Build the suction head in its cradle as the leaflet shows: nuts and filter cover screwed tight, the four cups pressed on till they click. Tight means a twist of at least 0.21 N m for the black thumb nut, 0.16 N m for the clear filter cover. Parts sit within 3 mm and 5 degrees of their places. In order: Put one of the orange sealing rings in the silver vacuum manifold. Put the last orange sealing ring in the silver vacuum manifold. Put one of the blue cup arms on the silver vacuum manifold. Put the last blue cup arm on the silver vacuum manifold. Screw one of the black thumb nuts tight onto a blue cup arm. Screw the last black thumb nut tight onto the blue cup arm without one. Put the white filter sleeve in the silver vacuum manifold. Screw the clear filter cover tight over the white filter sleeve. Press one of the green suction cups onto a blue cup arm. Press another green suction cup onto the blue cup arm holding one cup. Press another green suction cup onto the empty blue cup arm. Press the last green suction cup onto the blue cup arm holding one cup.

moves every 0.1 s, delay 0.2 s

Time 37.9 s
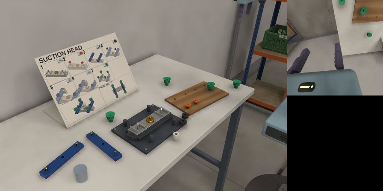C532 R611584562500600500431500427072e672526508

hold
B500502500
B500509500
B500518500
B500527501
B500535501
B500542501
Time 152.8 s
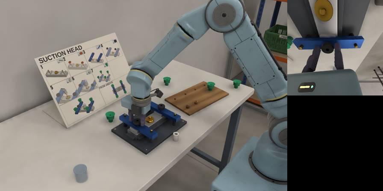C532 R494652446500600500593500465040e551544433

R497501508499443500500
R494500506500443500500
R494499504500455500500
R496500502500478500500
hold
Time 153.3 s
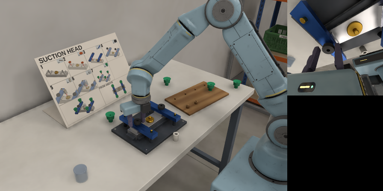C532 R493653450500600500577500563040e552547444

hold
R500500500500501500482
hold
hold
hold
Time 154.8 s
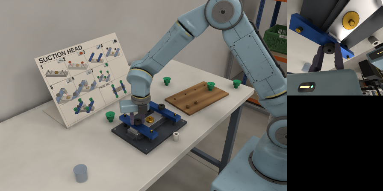C532 R493653448500600500600500494028e550545435

R495499493500557500500
R493500494501558500500
R492500495500559500500
R492500497500558500500
R492500499500558500500
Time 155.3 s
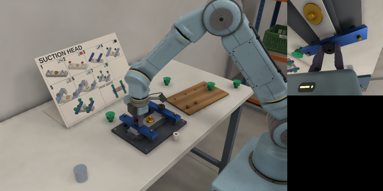C532 R491653444500600500539500408028e546545423

R492500500500558500500e488507476
R492500502501557500500
R493500503500557500500
R494499505500559500500
R496500506500559500500
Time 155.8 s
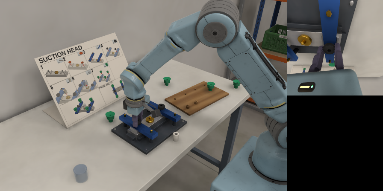C532 R488653445500600500437500422028e540549412

R497500506500559500500
R499500507500558500500
R501500507500558500500e488514479
R503500506500558499500e488516477
R504499505500557499500
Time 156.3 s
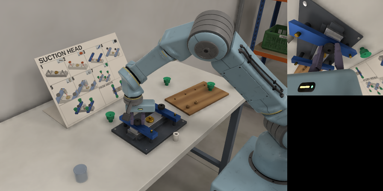C532 R486653448500600500403500523028e534555401

R505499504500557500500
R506499503500556500500
R507499501500557500500
R507499500500559500500
R507500499499558500500e489524476
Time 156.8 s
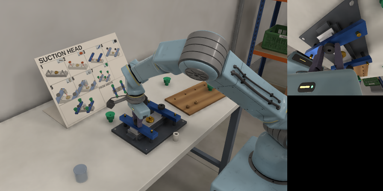C532 R489653451500600500475500597028e528564390

R507500497500559500500
R507500495500559500500
R506500493500558500500
R503500494500543500500
R501501495499526500500
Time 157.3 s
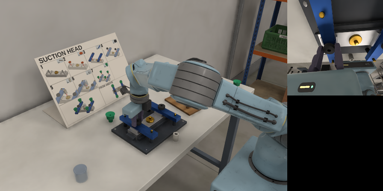C532 R492653450499600500575500566029e523578377

R500501496499515500500
R500501497499509500500
hold
hold
R499501499500504500500
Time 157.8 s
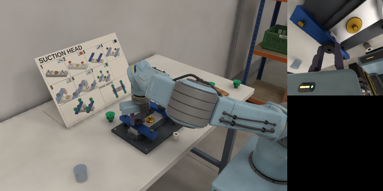C532 R493652449500600500594500533028e522582375

R499501499500506500500
R499501499500504500500
hold
hold
R500501499499501500514
